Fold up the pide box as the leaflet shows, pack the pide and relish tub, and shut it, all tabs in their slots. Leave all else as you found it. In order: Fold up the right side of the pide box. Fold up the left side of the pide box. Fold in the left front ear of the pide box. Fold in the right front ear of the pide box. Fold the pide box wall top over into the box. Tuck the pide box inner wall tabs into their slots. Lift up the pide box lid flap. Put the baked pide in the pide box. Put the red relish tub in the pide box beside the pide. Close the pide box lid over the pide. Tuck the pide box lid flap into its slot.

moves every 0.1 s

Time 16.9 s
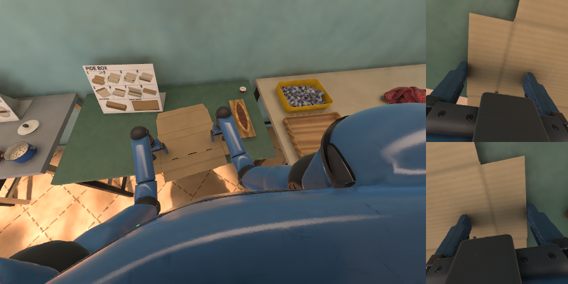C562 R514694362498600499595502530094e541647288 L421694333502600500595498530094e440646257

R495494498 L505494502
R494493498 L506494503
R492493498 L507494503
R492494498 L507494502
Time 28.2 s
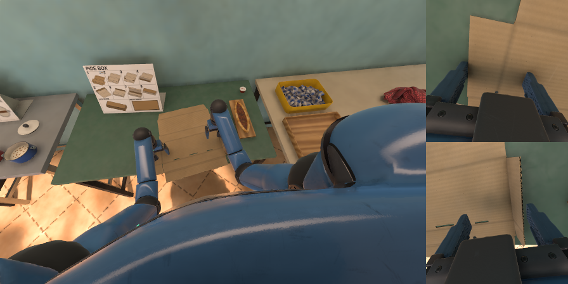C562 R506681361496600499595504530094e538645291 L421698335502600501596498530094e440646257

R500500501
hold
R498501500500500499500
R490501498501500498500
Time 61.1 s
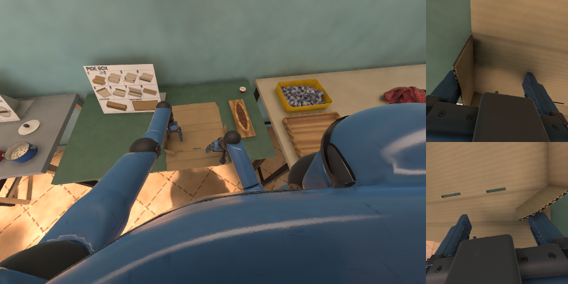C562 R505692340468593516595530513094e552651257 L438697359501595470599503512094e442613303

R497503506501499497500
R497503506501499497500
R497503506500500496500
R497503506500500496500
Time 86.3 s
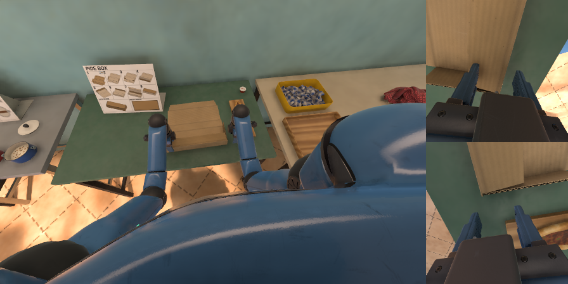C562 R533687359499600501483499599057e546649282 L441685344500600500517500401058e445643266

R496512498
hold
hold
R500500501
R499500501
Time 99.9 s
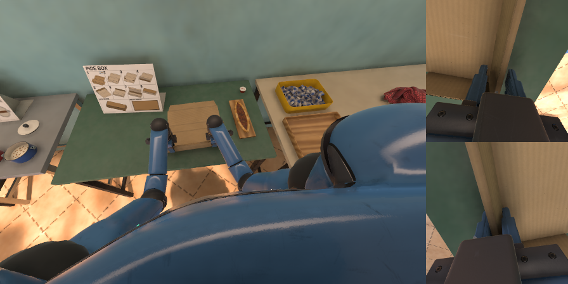C562 R504695353500600503483497599019e541649280 L442691342499600500517500401033e446644263

hold
hold
hold
L506503501500500499503
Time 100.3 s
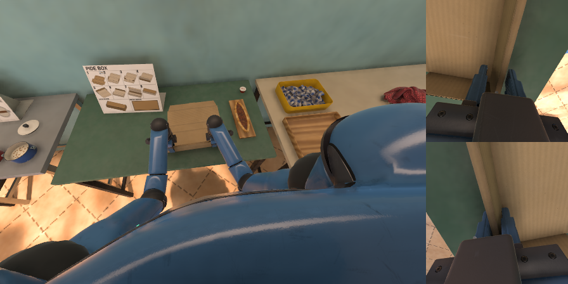C562 R504695352500600503483497599018e540649280 L442691342499600500517500401033e446644263

R501503497 L513507501
L517510502
L518511504500500500492
L516508504
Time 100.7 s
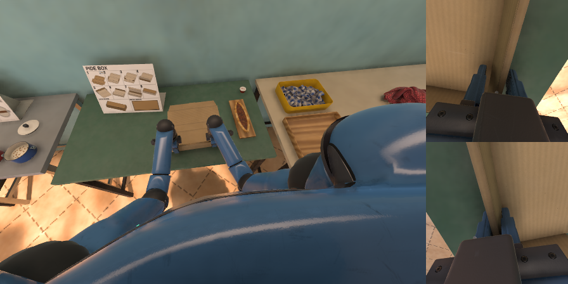C562 R504695352500600503483497599017e540649280 L448695343500600500517500401036e448644264

R501504498 L513504503500500500482
L509502501
L506501501500501499490
R499504497 L505501500500500499490
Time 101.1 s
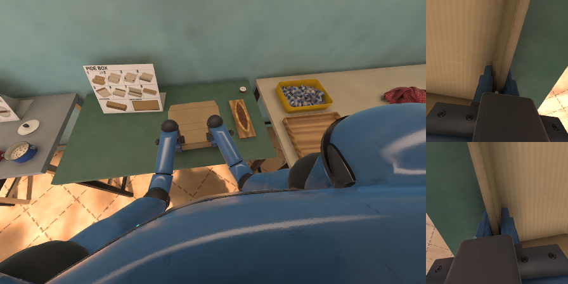C562 R504695353500600503484497599016e541649281 L452696344499600500516500401017e449644264

R499505498497500500492 L504501500500500499492
R498504498498500500492 L504500500499500499492
R498504499498500500492 L503499499499500499492
hold
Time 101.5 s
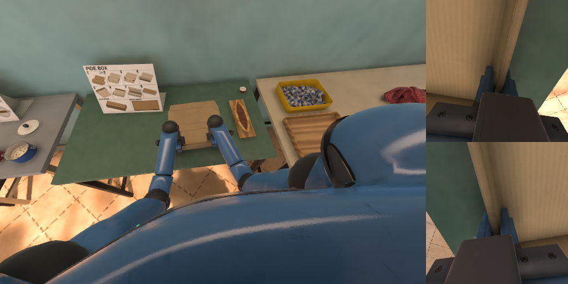C562 R505696352500600502484499599015e540649281 L452696343499600501517501401015e449644263

hold
R497505499 L502499500
hold
L502499500
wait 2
R499502499 L501498499
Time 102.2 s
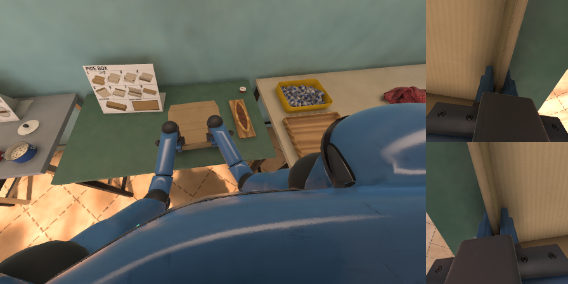C562 R504696352500600502484498599015e540649281 L452697344499600502517502401015e449644263

R500501499 L500498499
R500501499 L499499499
hold
hold
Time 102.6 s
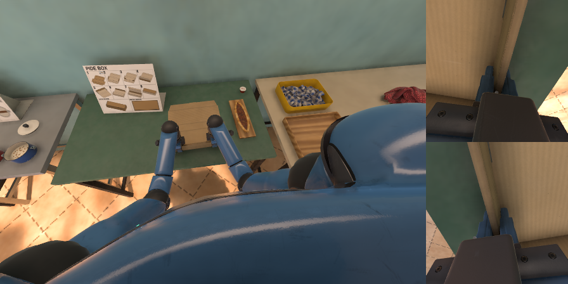C562 R504696352500600501484499599014e540648281 L452696343499600501517501401014e449644263

hold
hold
hold
hold
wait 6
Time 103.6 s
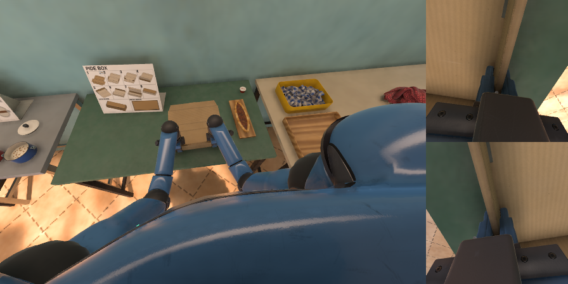C562 R504696352500600501484500599013e540648281 L452696343499600500516501401013e449644263

hold
hold
hold
hold
hold
hold
hold
hold
hold
hold
hold
hold
hold
hold
hold
R501501500 L500499500
R501500500
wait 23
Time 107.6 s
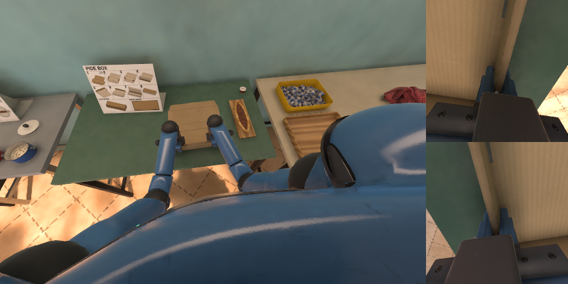C562 R504696352500600500484500599013e540648281 L452696343499600500516500401013e449644263

hold
hold
hold
L500500500
hold
hold
hold
R501500499
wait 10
R500500500500499500514 L500499500500500499514
R500500500500499500508 L500499500500500499508
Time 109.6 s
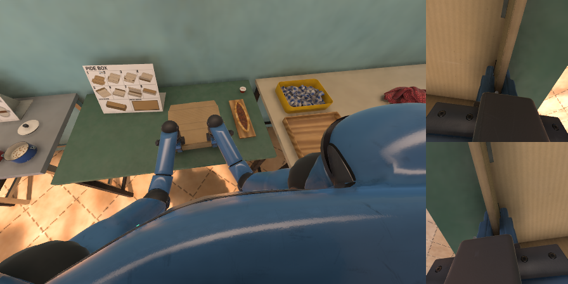C562 R504696352501600500483500599013e540648281 L452697343500600500516500401013e449644263

R500501500
R500502500
R500502500
R501502500
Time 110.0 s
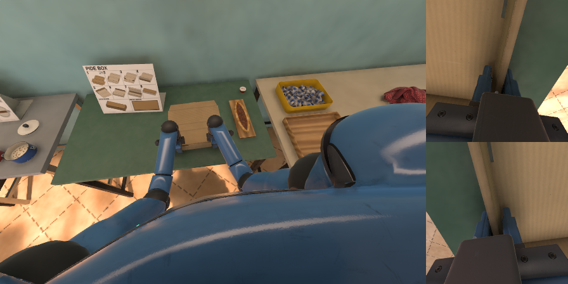C562 R505697352500600500483500599021e540648281 L452696343500600500516500401021e449644263

hold
hold
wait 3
R500500500500500500479 L500501499500500500479
L501501500
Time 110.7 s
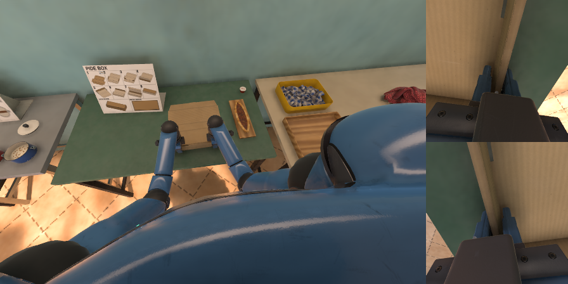C562 R505697352500600500483500599021e540648281 L452697343500600500516500401021e449644263

R500500499 L501500500
hold
hold
hold
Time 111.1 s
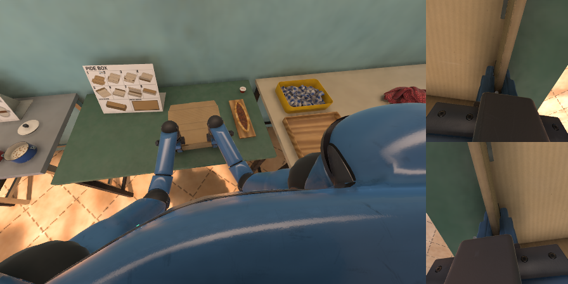C562 R505697352500600500483500599013e541649280 L452697343500600500516500401013e449644263

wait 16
R500499500500499500515
R500496500500499500521
R500484500
R500474500500500501524
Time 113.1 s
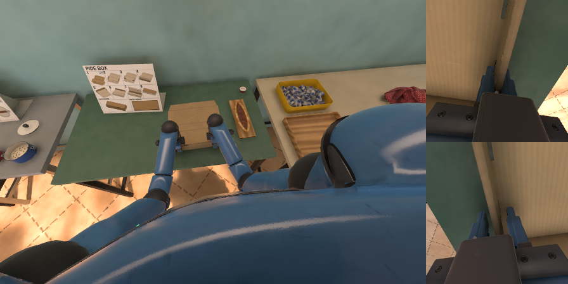C562 R505692352500600500483500599040e540648281 L452697343500600500516500401013e449644263

R500476502
R499481504500500500508
R499482505
R498483505500500500512
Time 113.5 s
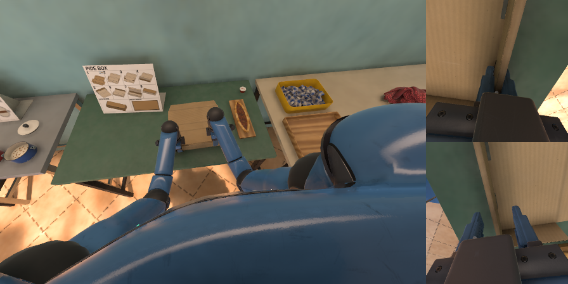C562 R504683353500600500483500599057e539648284 L452697343500600500516500401013e449644263

R497488511
R497494516500500500512
R497497518
R496498517500500500505
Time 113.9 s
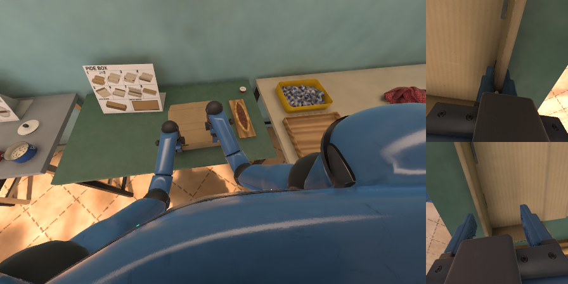C562 R503681360500600500483500599080e537645290 L452697343500600500516500401013e449644263

R497500512
R499503506
R499503502
hold
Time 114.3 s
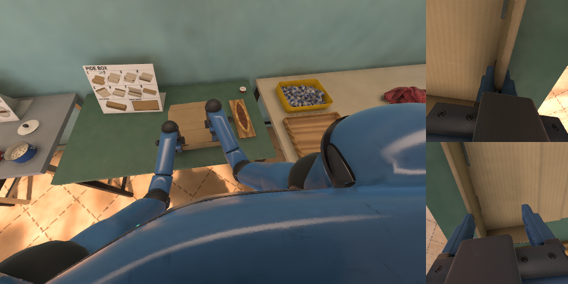C562 R502682363500600500483500599080e535644293 L452697343500600500516500401013e449644263

hold
hold
R501501500 L500500500500499500515
R501502501 L500500499500499501506
R500502501
